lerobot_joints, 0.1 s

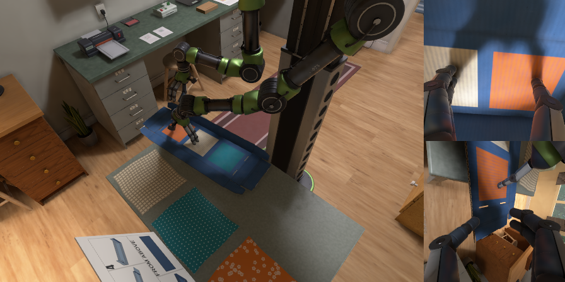R joints 60 -13 116 4 -102 -77, 326 -443 98, 67 22 -71, 68 22 70, 52, tips 0 -35 145, 12 34 147, -12 34 147. L joints -54 29 52 23 -47 143, 413 -287 16, 1 1 -100, 16 -99 -1, 126, tips 0 75 145, 12 -73 147, -12 -74 147. Torso joints 718. Base. Camera 823 463 950, -39 -51 -77, -74 67 -7
{"right_j1.pos": 60.2, "right_j2.pos": -13.0, "right_j3.pos": 116.0, "right_j4.pos": 4.4, "right_j5.pos": -102.0, "right_j6.pos": -77.3, "right_grip.pos": 41, "right_thumb_x.pos": 0.0, "right_thumb_y.pos": -35.0, "right_thumb_z.pos": 145.4, "right_index_x.pos": 11.5, "right_index_y.pos": 34.1, "right_index_z.pos": 146.6, "right_middle_x.pos": -11.5, "right_middle_y.pos": 34.1, "right_middle_z.pos": 146.6, "left_j1.pos": -53.9, "left_j2.pos": 28.7, "left_j3.pos": 52.4, "left_j4.pos": 22.6, "left_j5.pos": -46.9, "left_j6.pos": 142.8, "left_grip.pos": 100, "left_thumb_x.pos": 0.0, "left_thumb_y.pos": 75.3, "left_thumb_z.pos": 145.5, "left_index_x.pos": 11.5, "left_index_y.pos": -73.1, "left_index_z.pos": 146.8, "left_middle_x.pos": -11.5, "left_middle_y.pos": -74.0, "left_middle_z.pos": 147.1, "t1.pos": 718.1, "forward.pos": 0.0, "left.pos": 0.0, "turn_left.pos": 0.0}

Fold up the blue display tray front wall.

{"right_j1.pos": 58.6, "right_j2.pos": -7.8, "right_j3.pos": 112.3, "right_j4.pos": 4.1, "right_j5.pos": -104.4, "right_j6.pos": -87.6, "right_grip.pos": 41, "right_thumb_x.pos": 0.0, "right_thumb_y.pos": -34.5, "right_thumb_z.pos": 145.0, "right_index_x.pos": 11.5, "right_index_y.pos": 33.4, "right_index_z.pos": 146.1, "right_middle_x.pos": -11.5, "right_middle_y.pos": 33.4, "right_middle_z.pos": 146.1, "left_j1.pos": -54.0, "left_j2.pos": 28.9, "left_j3.pos": 49.1, "left_j4.pos": 24.2, "left_j5.pos": -44.6, "left_j6.pos": 140.7, "left_grip.pos": 93, "left_thumb_x.pos": 0.0, "left_thumb_y.pos": 68.7, "left_thumb_z.pos": 148.0, "left_index_x.pos": 11.5, "left_index_y.pos": -60.2, "left_index_z.pos": 150.6, "left_middle_x.pos": -11.5, "left_middle_y.pos": -58.0, "left_middle_z.pos": 151.2, "t1.pos": 716.9, "forward.pos": 0.1, "left.pos": -0.1, "turn_left.pos": 0.0}
